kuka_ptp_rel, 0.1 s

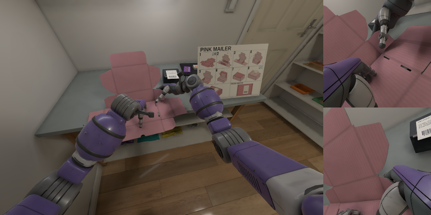R joints 72 15 -12 67 67 -70 30, 650 -71 842, -18 87 -45, 96 5 -28, 96, tips 15 -12 123, 18 109 123, 4 107 125, -13 107 122. L joints 67 14 -43 103 12 -83 32, 563 9 795, 8 1 -100, -96 25 -8, 96, tips 15 12 123, 21 -106 124, 2 -107 124, -13 -107 122. Torso joints 349. Base. Head -11 46. Camera 187 -16 1230, 68 -14 -72, -20 -98 0

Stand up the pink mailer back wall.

R: PTP_REL {A1 0.07, A2 -0.13, A3 0.17, A4 -0.87, A5 0.78, A6 0.00, A7 -1.82}
R: SET_index({index_x 1.0, index_y -1.0, index_z -0.3})
L: PTP_REL {A1 1.22, A2 -0.79, A3 0.38, A4 -1.99, A5 1.63, A6 -1.52, A7 -0.68}
L: SET_middle({middle_x 0.9, middle_y 1.0, middle_z 0.2})
